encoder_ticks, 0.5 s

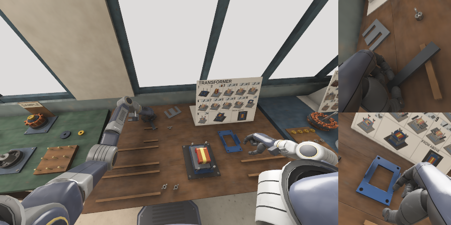R joints -53 -60 83 106 82 -60 -21, 310 -444 887, 1 18 -98, 100 -2 1, 24, tips 15 20 124, 15 74 125, 6 43 74, -10 41 66, -21 39 59. L joints 5 48 -18 40 49 -74 -73, 606 77 796, 0 0 -100, -27 96 0, 6, tips 18 -32 106, 18 -61 107, 7 -45 63, -10 -42 56, -22 -42 51. Torso joints 592. Base. Camera 110 -10 1453, 65 -7 -76, -10 -99 0
1450,1365,2992,3252,2982,1366,1806,24,15,20,124,15,74,125,6,43,74,-10,41,66,-21,39,59,2101,2596,1838,2504,2606,1210,1213,6,18,-32,106,18,-61,107,7,-45,63,-10,-42,56,-22,-42,51,592,0,0,2048

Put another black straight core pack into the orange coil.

1450,1365,2992,3252,2982,1366,1806,24,15,20,124,14,73,125,6,43,74,-10,41,66,-21,39,59,2080,2654,1835,2401,2642,1167,1080,0,18,-35,104,19,-56,105,7,-44,63,-11,-42,56,-21,-42,50,592,0,0,2048
